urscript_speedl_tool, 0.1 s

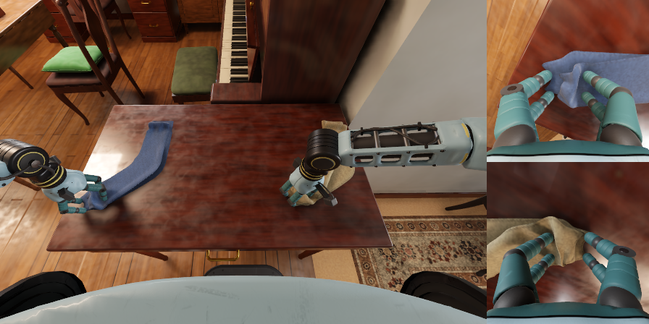R 165 558 240, 0 100 0, -87 0 -50, 44, tips 19 -29 131, 19 32 132, -19 32 132, -19 -30 131. L -447 559 220, 1 100 0, 79 -1 61, 43, tips 18 29 131, 19 -31 131, -19 -30 131, -19 30 131. Base. Head 0 58. Camera 705, 0 85 53, 100 0 0

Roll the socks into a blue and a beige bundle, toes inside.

speedl(in_tool([0.004, -0.015, 0.001, 0.00, 0.00, 0.00]), a=5) # right
rq_move(177) # right
set_thumb([0.000, 0.016, 0.000]) # right
set_index([0.000, -0.018, -0.005]) # right
set_middle([0.000, -0.018, -0.005]) # right
set_ring([0.000, 0.016, -0.001]) # right
speedl(in_tool([0.001, 0.016, -0.003, 0.00, 0.00, 0.00]), a=5) # left
rq_move(177) # left
set_thumb([0.000, -0.009, 0.000]) # left
set_index([0.000, 0.013, 0.000]) # left
set_middle([0.000, 0.013, 0.000]) # left
set_ring([0.000, -0.014, -0.001]) # left
set_base([0.000, 0.000, 0.00])
set_head([0.00, 0.00])
